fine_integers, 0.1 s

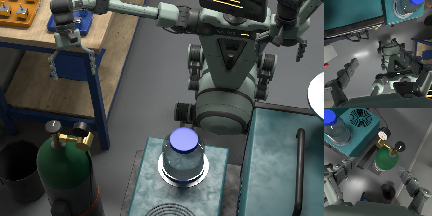R 560 -507 1116, 56 24 -80, 41 -91 1, 116. L 454 158 1234, 0 0 -100, 0 -100 0, 116. Camera 1672 39 2500, -59 -13 -79, -19 98 -2
56001,-50739,111586,-28044,-6047,-9489,11600,45437,15812,123375,31403,2,-11,11599

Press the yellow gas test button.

54822,-50095,111786,-27973,-6085,-9303,11600,45480,15789,123379,31408,-1,3,11600
